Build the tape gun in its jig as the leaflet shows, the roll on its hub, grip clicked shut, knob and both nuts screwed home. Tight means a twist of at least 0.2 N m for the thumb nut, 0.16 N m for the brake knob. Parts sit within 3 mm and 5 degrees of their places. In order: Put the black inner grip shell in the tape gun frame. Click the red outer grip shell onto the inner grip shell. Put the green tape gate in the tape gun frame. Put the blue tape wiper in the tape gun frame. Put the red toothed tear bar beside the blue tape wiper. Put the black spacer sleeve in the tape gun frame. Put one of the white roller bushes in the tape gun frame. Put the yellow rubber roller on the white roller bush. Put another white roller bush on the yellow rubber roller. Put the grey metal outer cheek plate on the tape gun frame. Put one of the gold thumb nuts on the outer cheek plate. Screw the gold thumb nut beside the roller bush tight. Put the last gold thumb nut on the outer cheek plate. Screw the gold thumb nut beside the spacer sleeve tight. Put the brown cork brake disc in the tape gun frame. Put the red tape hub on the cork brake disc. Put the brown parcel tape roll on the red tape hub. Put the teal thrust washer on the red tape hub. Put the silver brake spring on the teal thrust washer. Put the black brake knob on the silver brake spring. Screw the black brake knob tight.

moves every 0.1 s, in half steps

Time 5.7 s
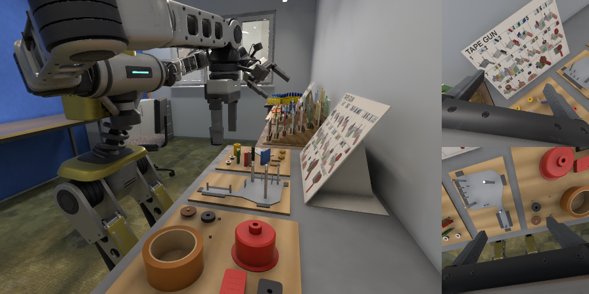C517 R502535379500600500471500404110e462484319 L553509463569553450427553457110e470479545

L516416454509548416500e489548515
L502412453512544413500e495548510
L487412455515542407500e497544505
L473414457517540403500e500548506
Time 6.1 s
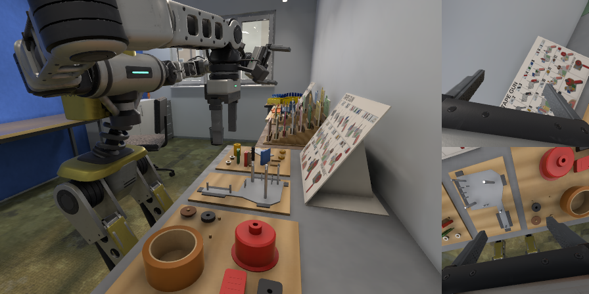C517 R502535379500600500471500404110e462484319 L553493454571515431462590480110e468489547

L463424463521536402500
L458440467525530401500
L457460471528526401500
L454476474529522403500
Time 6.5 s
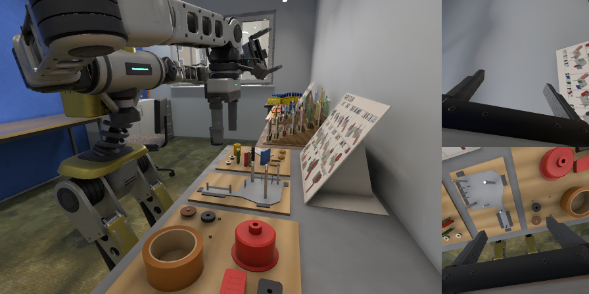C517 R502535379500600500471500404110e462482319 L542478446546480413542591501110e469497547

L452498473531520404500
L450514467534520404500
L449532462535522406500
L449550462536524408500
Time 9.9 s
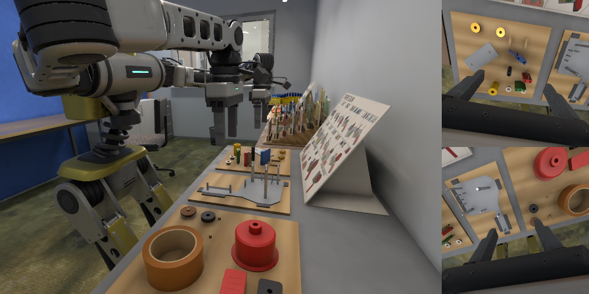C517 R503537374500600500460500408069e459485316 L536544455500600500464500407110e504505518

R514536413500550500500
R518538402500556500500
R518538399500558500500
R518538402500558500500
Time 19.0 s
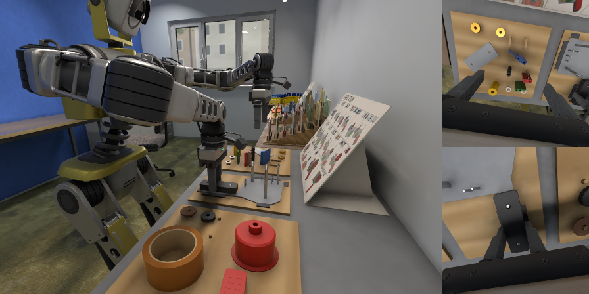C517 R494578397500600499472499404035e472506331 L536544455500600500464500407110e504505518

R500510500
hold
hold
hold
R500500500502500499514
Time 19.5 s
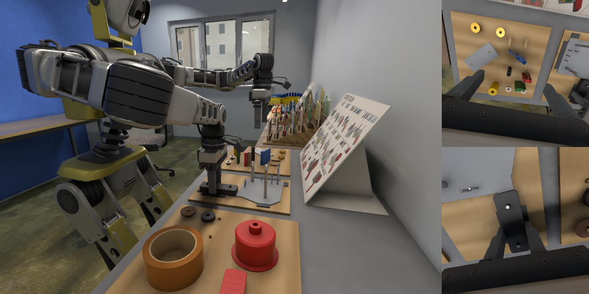C517 R494580397500600499472499404035e472506331 L536544455500600500464500407110e504505518

R500500500502500499509
hold
hold
hold
hold
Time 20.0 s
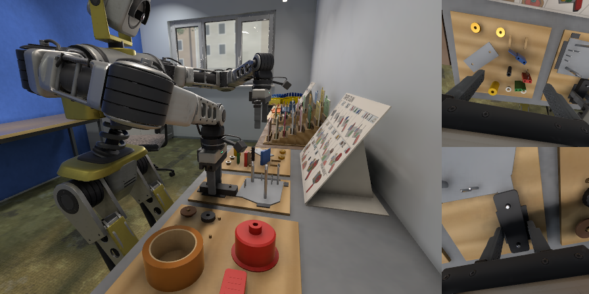C517 R494580397501600500472500404044e471507331 L536544455500600500464500407110e504505518

R500486500
R500470497498500501506
R502458487500506500500
R505452472500514500500
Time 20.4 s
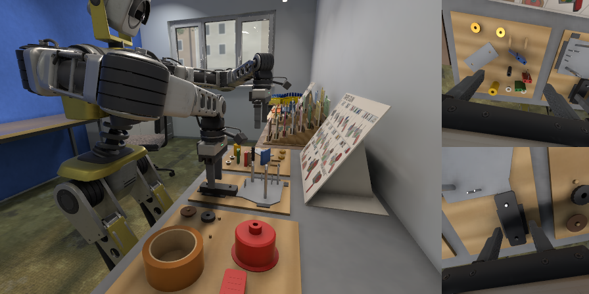C517 R494573395501600500469500405050e471503329 L536544455500600500464500407110e504505518

R507458441500530500500
R509470410500544500500
R509478391500552500500
R511482385498556501500e432478434
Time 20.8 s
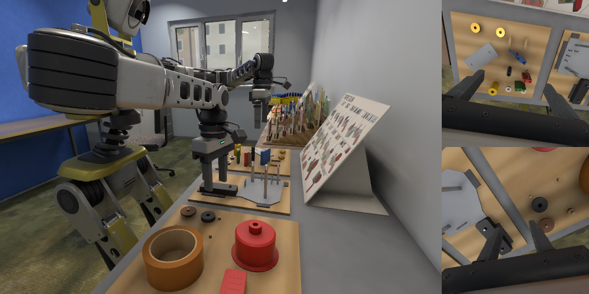C517 R496566375501600500439500421050e460499316 L536544455500600500464500407110e504505518

R512484383498556501500
R514484385500556500500
R515484383500556500500
R514484382498556501500
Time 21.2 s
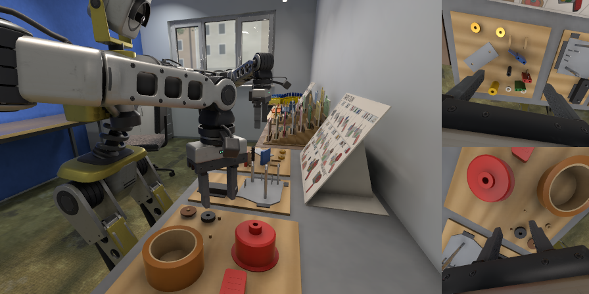C517 R498563352500600500414500449050e444496305 L536544455500600500464500407110e504506518

R515484383498556501500
R516484388500556500500
R515484389500556500500e467490486
R512488392500556500500
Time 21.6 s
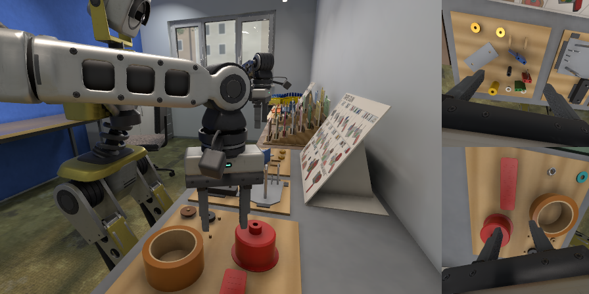C517 R501559324499600500400499496050e434495301 L536544455500600500464500407110e504505518

R509504404499548498500
R508522421497538500500
R506528452498524501500
R503530482500510500500
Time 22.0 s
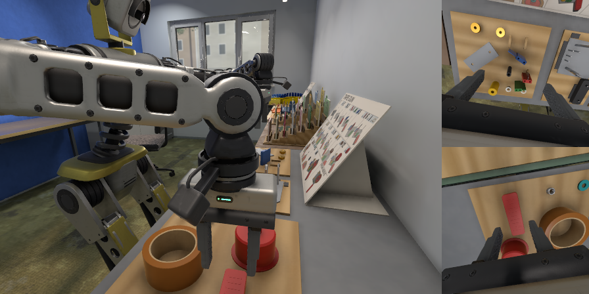C517 R502563309499600500402499521050e432496300 L536544455500600500464500407110e504505518

R502518496
R500506500
hold
hold
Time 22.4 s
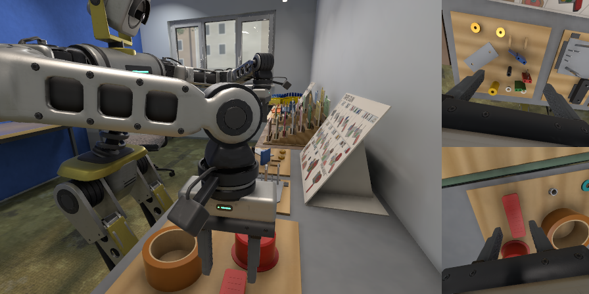C517 R502565309500600500402500521050e432497300 L536544455500600500464500407110e504505518

R500512500
R500526500500502500500
R500544500
R500556500
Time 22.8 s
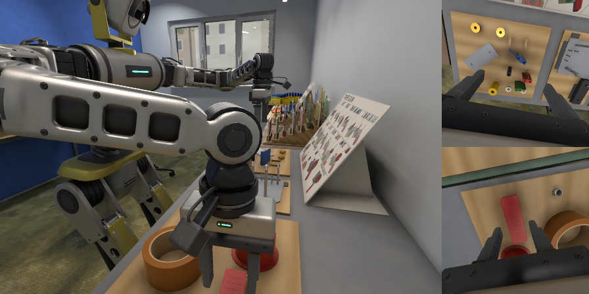C517 R502572309499600500402499522050e433499300 L536544455500600500464500407110e504505518

R499552498
R499538498
R500526500
R500518500
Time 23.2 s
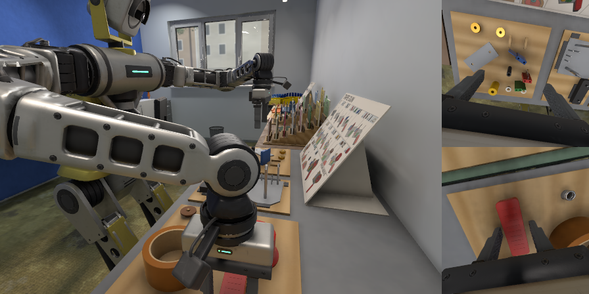C517 R502579309499600500402499522050e434502301 L536544455500600500464500407110e504505518

hold
R500502500
R501500502500500500460
R501500502500500500460
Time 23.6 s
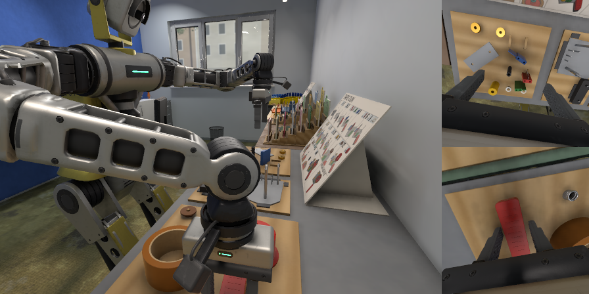C517 R502581309500600500402500522036e434503301 L536544455500600500464500407110e504505518

R500500500500500500460
R499500498500500500490
R500500500500500500490
R500500500500500500490
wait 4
R500486500
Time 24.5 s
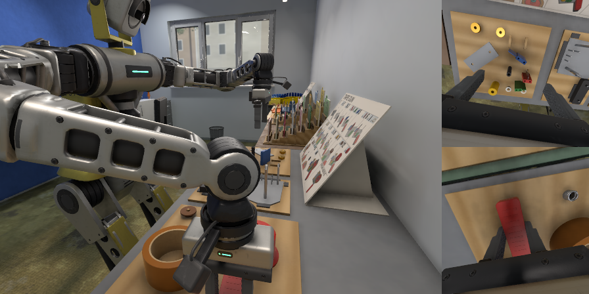C517 R502581309500600500402500521035e434503301 L536544455500600500464500407110e504505518

R500468500
R498448504500498500500
R496434511500494500500e489468494
R497430527500486500500
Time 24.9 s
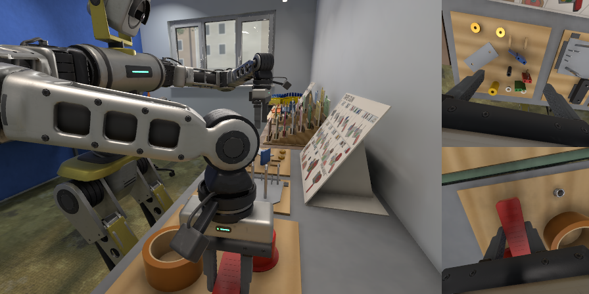C517 R502570310500600500402500519035e432499300 L536544455500600500464500407110e504505518

R498438547500476500500
R498460576500462500500
R494480603501450502500
R492492616501444502500
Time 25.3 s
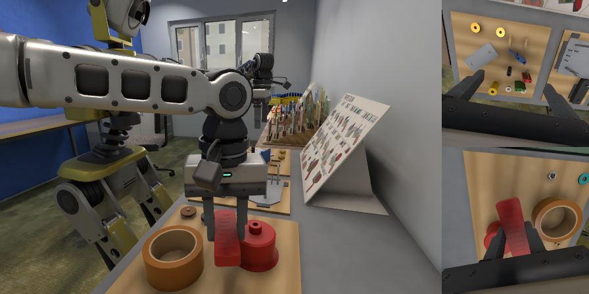C517 R501561326500600500400500492035e435495301 L536544455500600500464500407110e504505518

R492500619500444500500
R491502617500444500500
R489500615501442502500
R489500615501442502500e561496534
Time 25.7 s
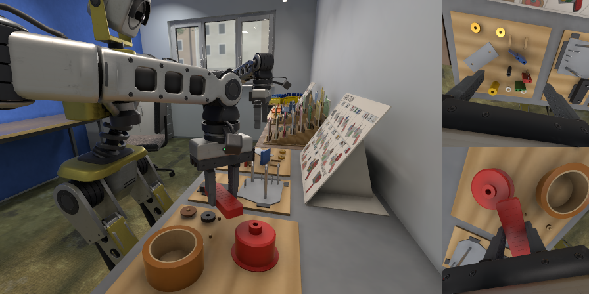C517 R500561352500600500413499450035e446496306 L536544455500600500464500407110e504505518

R491500614500442500500e567494543
R491500614500442500500e569498552
R491502614501444502500e570502559
R493506607503446500500
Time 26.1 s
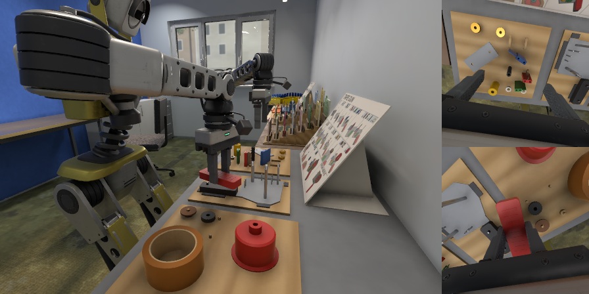C517 R498561377499600499443499418035e461495317 L536544455500600500464500407110e504505518

R493512596502452499500
R495522573502464499500
R495532549500476500500
R497538527500486500500
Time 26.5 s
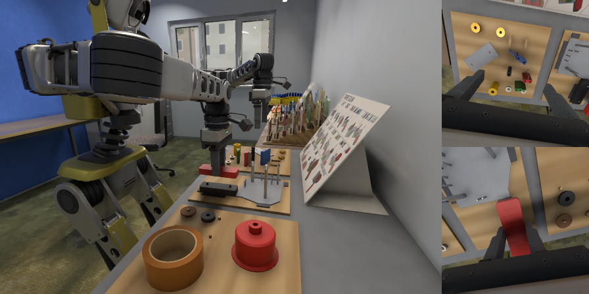C517 R497566394500600499469499405035e471498328 L536544455500600500464500407110e504505518

R499538514
R500528506502498499500
R498516501
R500506500500500500500
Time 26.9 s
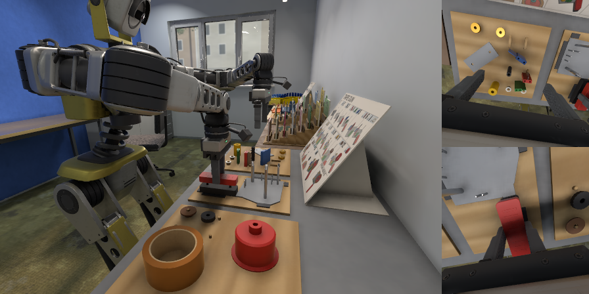C517 R497572396500600500472500404035e472502330 L536544455500600500464500407110e504505518

hold
hold
hold
R499502498500500497500
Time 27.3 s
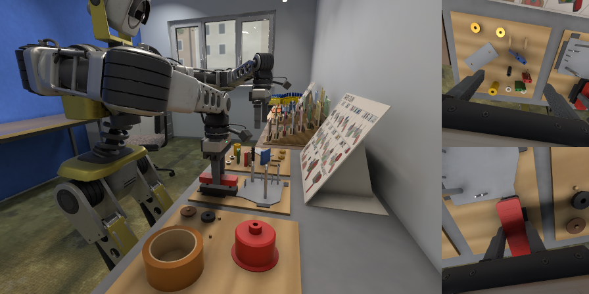C517 R497572396500600500472500404035e472502330 L536544455500600500464500407110e504505518

R500506497
R500508497499500498500
R500508500
R498510501
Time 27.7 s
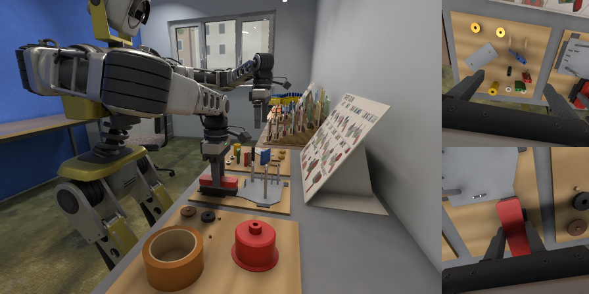C517 R497573396501600499472500404035e472503330 L536544455500600500464500407110e504505518

R497512500
R500512500
R500510500
hold
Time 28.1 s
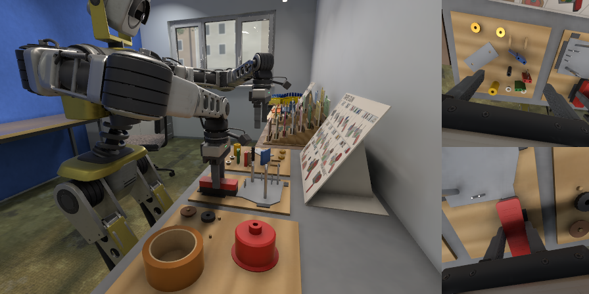C517 R497575396501600499472500404035e472504330 L536544455500600500464500407110e504505518

hold
R499502498
R499496498
R497494500
hold
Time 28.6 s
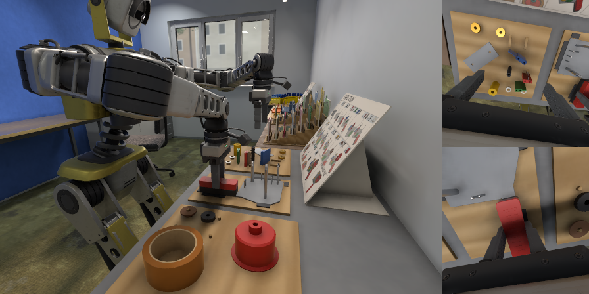C517 R497575396501600499472500404035e472504330 L536544455500600500464500407110e504505518

hold
hold
R500494500
R500488500
